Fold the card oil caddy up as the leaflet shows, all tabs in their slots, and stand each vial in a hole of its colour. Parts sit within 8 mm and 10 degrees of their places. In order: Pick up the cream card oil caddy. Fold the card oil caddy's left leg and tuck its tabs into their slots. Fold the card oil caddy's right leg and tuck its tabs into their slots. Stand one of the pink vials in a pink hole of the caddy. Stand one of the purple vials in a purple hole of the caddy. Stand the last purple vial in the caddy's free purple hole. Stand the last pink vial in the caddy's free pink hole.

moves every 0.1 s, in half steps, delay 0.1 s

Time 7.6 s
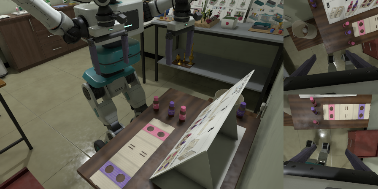C535 R466589422500600500426500433128e393506413 L539595449500600500426500433128e569532518

hold
B500500495
B502500481
R498500499 B504500463
L499500497 B505500449
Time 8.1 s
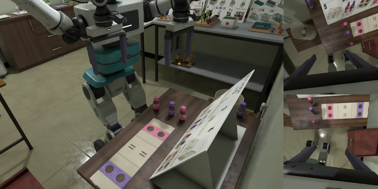C535 R463589421500600500423500436128e391506414 L537595446500600500423500436128e570532515

B505500441
L498500499 B505499439
B505499443
B504500454
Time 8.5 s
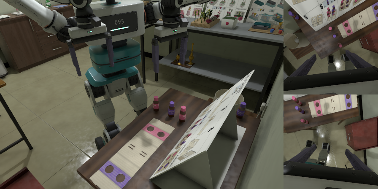C535 R447589418500600500413500451128e376506424 L524595429500600500413500451128e569532492

B503500470
B501500488
R502500501 L502500501
hold
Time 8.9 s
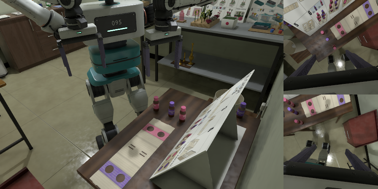C535 R441589418500600500410500457128e368506430 L518595422500600500410500457128e567532479

hold
L500500500
hold
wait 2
R499500497
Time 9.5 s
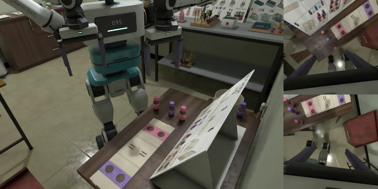C535 R441589418500600500410500457128e369506430 L518595423500600500410500457128e568532480

R494496494498504499500
R489494488499508497500
R483490481497512497500
R477488475498516495500e471506517
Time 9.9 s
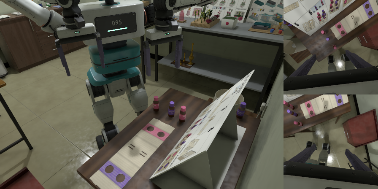C535 R439588416501600499408501461128e367506431 L518595423500600500410500457128e568532480

R472486471496520494500e464508524
R466484469496522492500e460516524
R461484467496524492500e454522524
R456484468497528490500e451526525
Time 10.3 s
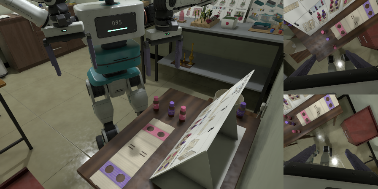C535 R432585409507600496403505476128e359509435 L518595423500600500410500457128e568532480

R454488469499530489500e448534527
R451492470500530487500e448542527
R452496473503528486500e447550524
R455500478505528485500e450556521
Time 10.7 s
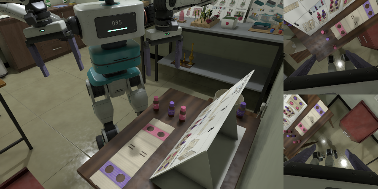C535 R422582403515599494401515498128e347517441 L518595423500600500410500457128e568532480

R460508482505528485500e454564516
R469516485508524484500e461570508
R479522488512520483500
R488526492514518484500
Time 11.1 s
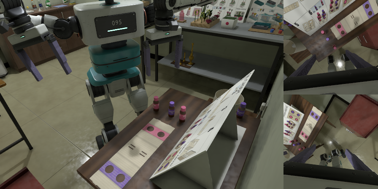C535 R414585399528596495406528518128e336533444 L518595423500600500410500457128e568532480

R501530496514514484500e486578485
R513532498513508486500e497582472
R527532501515504488500e505578461
R537532504515500493500e518576455
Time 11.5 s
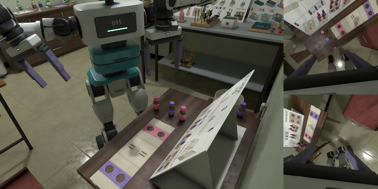C535 R416591398540592503412537530128e332551441 L518595423500600500410500457128e568532480

R547528506512496496500e529566447 Le500500500
R552526508511492498500e534554444
R558518510508488501500e544540439
R559516512505486504500e551528439
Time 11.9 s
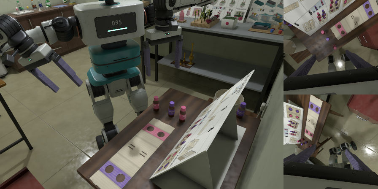C535 R426597399542590514412537530128e338565429 L518595423500600500410500457128e568532480

R557512511502486507500e560516438
R555510513501484511500e561504441
R551506511497484514500e561492445
R545502509493486514500e561482451
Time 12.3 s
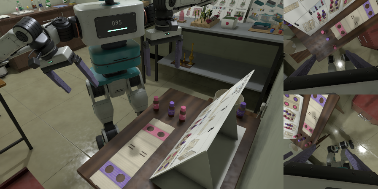C535 R440600402532593520406528518128e355568412 L518595423500600500410500457128e567532480

R538502507490488516500e554476460
R532500505488488517500e555470464
R527498503488490517500e551466469
R523498502488492517500e550466477
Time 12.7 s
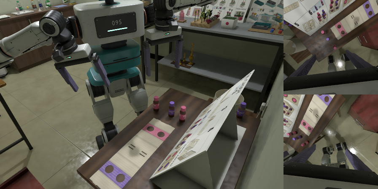C535 R447600403519597515402518509128e364564406 L518595423500600500410500457128e567532480

R518496498486494516500e545470480
R512494496487494514500e537470485
R510496495489494513500e531468490
R508496496490496509500e525470494
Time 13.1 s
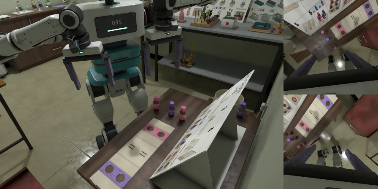C535 R451599403506600506400506503128e374557401 L518595423500600500410500457128e567532480

R505496498491498507500
R501496496494500506500
R501498496497500503500
hold
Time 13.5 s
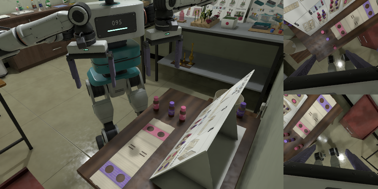C535 R452598402500600501400500501128e379552400 L518595423500600500410500457128e567532480

hold
R517516474500510500500e511482499 L501494496499480504492
R537534447500520500500e527484495 L505488491499456508478
R551544427498528499500 L510482484501436511500
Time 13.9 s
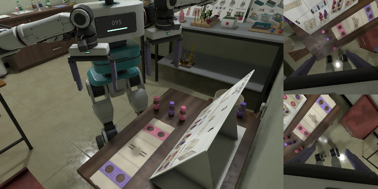C535 R454601398500600500400500507128e380551399 L518594422498600499415498447128e568532480

R559552415498534499500 L508478482502424513464
R561556409498536499500 L507476481504420514500
R563556410498536499500 L508478482506418515487e502486513
R564556408498536499500 L510478482507416515500
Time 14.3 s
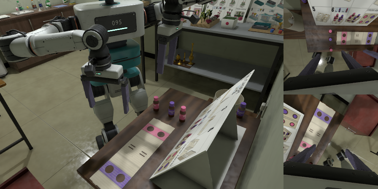C535 R467612379499600501405499531128e393553397 L520589418489599498458493409082e569531482

R561556409498536499500 L508474482507418515486
R559554417497534497500 L508478482509424516500
R554550423497530497500 L508478484509430516486
R539554444496522499500 L508478484514430515500e499488508
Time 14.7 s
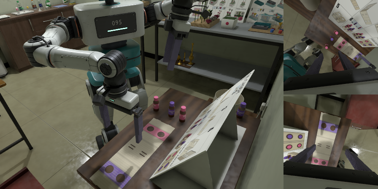C535 R481625358500600501418499557128e417560397 L522583414478597494525500403051e569528485

R521562469496512499500 L508478482516424516486e496486505
R508552488 L507476481517422519500e497490503
R503524497 L508476482521422520490e498492506
R503504499498500499500 L510474482523422521500e495490502
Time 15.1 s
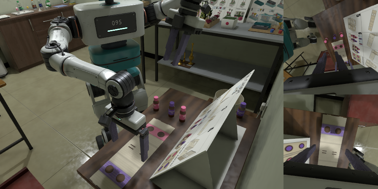C535 R484635354500600500421500562128e423564399 L524579410470595492569516429027e569526486

L508474482525422519494
L508476482527422520500
L508476482529424521500
L510476482531424521500
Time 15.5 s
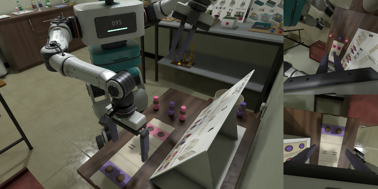C535 R484635354500600500421500562128e423565398 L526573406459591490591540493021e567524486

L508474482531426521500
L508478484529436521500
L506482487524448517500
L505490491516466510500
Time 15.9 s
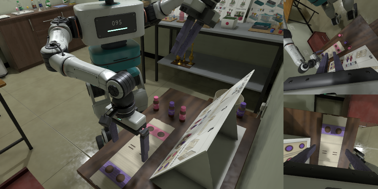C535 R484635354500600500421500562128e423564398 L528568403452587487577549541021e566523485

hold
hold
R500502500
R498516499
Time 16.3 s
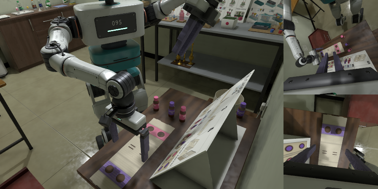C535 R484635354500600500421500562128e423565398 L528567402451586486571549551021e566523485

R499534497
R499542497
R500540500
R500532500
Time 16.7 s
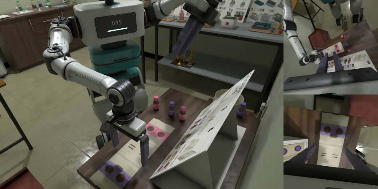C535 R484642354500600500421500562128e424568399 L528567402451586486571549551021e566523485

R500522500
R500512500
R500508500500500500460
R500504500502502501460
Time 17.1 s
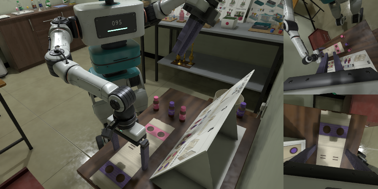C535 R484647354500600500421500562128e424570399 L528567402451586486571549551021e566523485

R500502500500500500460
R501502498500500500500
R498502499500500500460
R500504500500500500490
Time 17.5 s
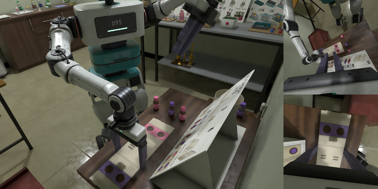C535 R484647354500600500422499562111e425570400 L528567402451586486571549551021e566523485

R500496500500500500490 L500498500502498501500
R502468501500500500490 L501498498505492504500e496494499
R502432501 L500496494508484507500
R501412503 L500492494512478508500
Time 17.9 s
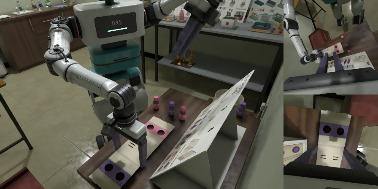C535 R484642354500600500421500562111e424569399 L528567401450585487568549555021e566522485

R499408502500500500500 L501492492518472510500
R499406502501502498500 L499492489521466512500
R499408508503508497500 L500490487523462514500
R503430527508522490500 L502490488523460514500
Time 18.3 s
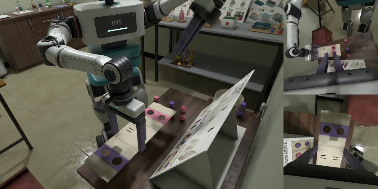C535 R484621354501600500422501563111e422559398 L528565399446583486548544576021e564522483

R507456541510536482500 L501490490523462514500
R507478547514544477500 L500488487524462515500
R509492552517548476500 L500490487527462514500
R511500553517548476500 L500490487526464515500
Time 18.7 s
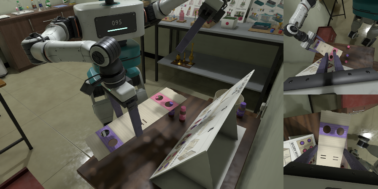C535 R486612365518598506448505585111e408557396 L529562396441579484514529595021e562523481

R513500553515548474500 L500488487524464515500
R515500554515548474500e425520502 L501490490527464514500
R516498556515548476500e437516506 L501490490526464515500
R521496556515546476500e442514508 L502490488528464516500
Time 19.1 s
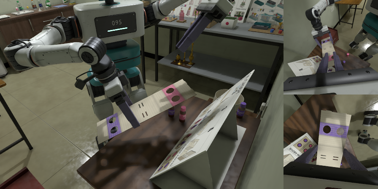C535 R488612375537593506479502598111e395561396 L529560394437576483488512599021e561523479

R523496555515546476500e448516509 L502490488528466516500
R521498554517548476500 L500490487528466516500
R523496555515548476500 L501488490528466516500
R527494556515548476500 L501488490531468515500
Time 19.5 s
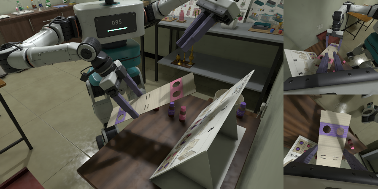C535 R493611388554584498515492598111e384564398 L529558392432571482462487592021e560524476

R528494554515548476500 L500490487531468515500
R529494550515548476500 L500490487530468517500
R531492551515546476500 L501490490530468517500
R534492550515546476500 L498494489529470514500
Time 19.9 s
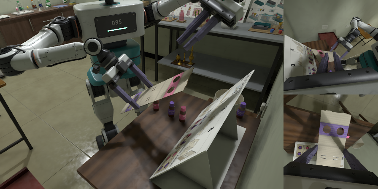C535 R500610400566574484547476585111e381567399 L529555389428567481444462574021e557526473

R534490548515548476500 L490500486525474513500
R535488546515548476500 L479512486516484510500
R536488544513548475500 L472522488507494505500
R536486542513550475500e607538503 L473524493
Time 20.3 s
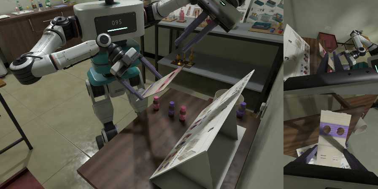C535 R507608410570564467567458561111e392576398 L526556386426564480438446557021e556528471

R537484540515550476500e622536515 L473522493
R537484540515548476500e627522525 L477520494
R532484536512544477500e617488524 L479518495
R518490521506528487500e575478515 L489510496
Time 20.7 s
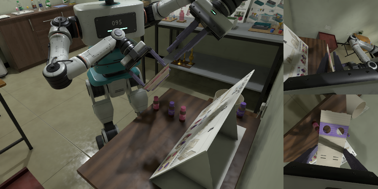C535 R516604420564554446574437525111e424582402 L520562385426564480438446556021e557528471

R506498506e524490504
hold
hold
R500500500500500500500 L484516499500498500500
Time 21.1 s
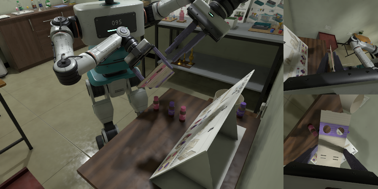C535 R517603421563554444574436521111e427581402 L519562384426564480438446557021e557528471

L465532496499498502500
L462532493
L469526491500498500479
L481516493
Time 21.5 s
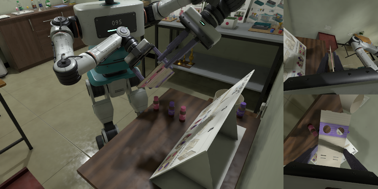C535 R517603421563554444574436521111e427581402 L512569383426564479437446556021e558528472

L494506498500500500500
hold
hold
hold
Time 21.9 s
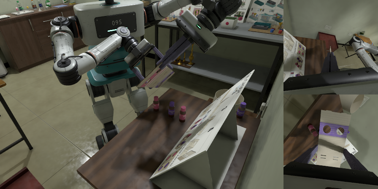C535 R517603421563554444574436521111e427581402 L511570383426564479437446556001e558528472

hold
Re499494497 L499498502496502499500
R498500499502498501500e494482494 L497496503492506497500
R496500499504496501500e485478488 L494496504486510497500
R496502499506494502500e481482489 L492496506480514495500
